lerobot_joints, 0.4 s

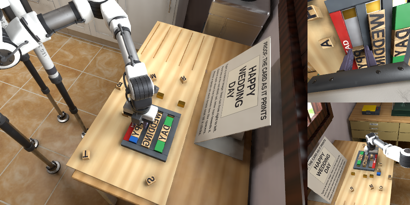R joints -73 101 99 110 -98 -78 -140, 684 161 44, 0 1 -100, 96 27 0, 30. Torso joints 615. Base. Camera 897 -122 710, -28 49 -82, 81 58 7
{"j1.pos": -73.5, "j2.pos": 101.4, "j3.pos": 99.4, "j4.pos": 109.6, "j5.pos": -97.6, "j6.pos": -77.7, "j7.pos": -139.9, "grip.pos": 27, "t1.pos": 615.0, "forward.pos": 0.0, "left.pos": 0.0, "turn_left.pos": 0.0}

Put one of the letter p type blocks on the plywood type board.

{"j1.pos": -73.7, "j2.pos": 102.0, "j3.pos": 98.6, "j4.pos": 109.5, "j5.pos": -98.4, "j6.pos": -78.3, "j7.pos": -140.1, "grip.pos": 17, "t1.pos": 615.0, "forward.pos": -0.2, "left.pos": -0.1, "turn_left.pos": 0.0}
